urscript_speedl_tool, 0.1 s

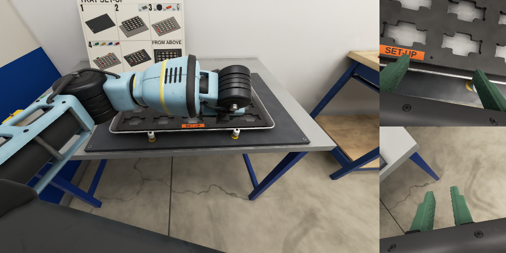R 547 292 127, 22 87 44, 90 -1 -43, 24. L 93 342 363, 1 86 51, 100 -1 -1, 96. Base. Camera 432, 0 73 68, 100 0 0

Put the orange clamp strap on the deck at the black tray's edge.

speedl(in_tool([0.000, 0.000, 0.000, 0.00, 0.00, 0.00]), a=5) # right
rq_move(198) # right
speedl(in_tool([0.051, -0.225, 0.034, -0.06, 0.01, 0.06]), a=5) # left
rq_move(32) # left
set_base([0.000, 0.000, 0.00])
